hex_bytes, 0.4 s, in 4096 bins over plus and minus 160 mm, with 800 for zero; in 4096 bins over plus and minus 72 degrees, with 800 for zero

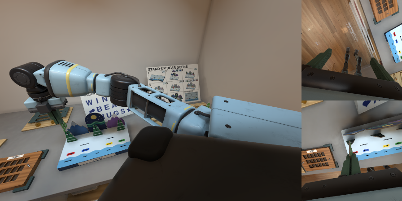R -398 351 363, -1 100 0, 95 1 30, 2. L -426 206 -15, 0 100 0, 45 0 89, 110. Base. Head -63 34. Camera 537, 0 56 83, 100 0 0

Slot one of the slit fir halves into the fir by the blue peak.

80D7D18777FF7FB7F4FFF800800800800800800000800800800800800
